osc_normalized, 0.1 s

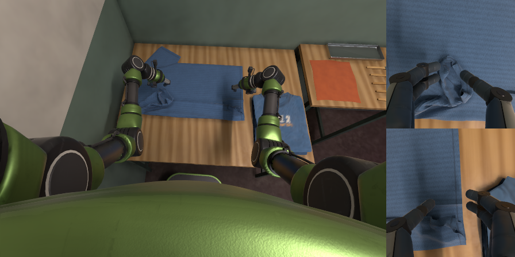R 634 -224 86, 31 1 -95, 1 -100 0, 53, tips 0 -36 145, 12 34 146, -12 34 147. L 638 225 87, 28 0 -96, 2 -100 0, 33, tips 0 25 144, 12 -25 146, -12 -26 146. Base. Camera 89 4 913, 35 3 -94, 7 -100 0

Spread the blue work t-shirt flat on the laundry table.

[0.000, 0.000, 0.000, 0.000, 0.000, 0.000, 0.17, 0.000, 0.000, 0.000, 0.000, 0.000, 0.000, 0.000, 0.000, 0.000, -0.056, -0.037, -0.008, 0.003, 0.042, 0.000, 0.34, 0.000, 0.000, 0.000, 0.000, 0.000, 0.000, 0.000, 0.000, 0.000, 0.000, 0.000, 0.000]
